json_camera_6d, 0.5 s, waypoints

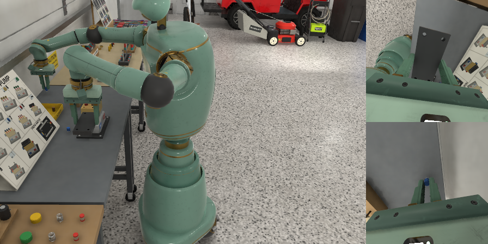R -735 -190 1663, -4 87 49, -100 -2 -6, 13. L -323 -5 1038, -4 87 49, -100 -2 -6, 58. Base. Camera 1567, 4 -87 -49
{"right": {"position": [-0.735, -0.190, 1.663], "rotation": [0.043, 0.492, -0.869, -0.998, -0.016, -0.058], "gripper": 0.013}, "left": {"position": [-0.323, -0.005, 1.038], "rotation": [0.043, 0.489, -0.871, -0.998, -0.016, -0.058], "gripper": 0.058}, "base": [0.000, 0.000, 0.000]}

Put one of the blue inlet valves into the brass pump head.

{"right": {"position": [-0.650, -0.244, 1.564], "rotation": [-0.194, 0.472, -0.860, -0.980, -0.129, 0.150], "gripper": 0.008}, "left": {"position": [-0.323, -0.006, 1.038], "rotation": [0.043, 0.488, -0.872, -0.998, -0.017, -0.059], "gripper": 0.033}, "base": [0.000, 0.000, 0.000]}
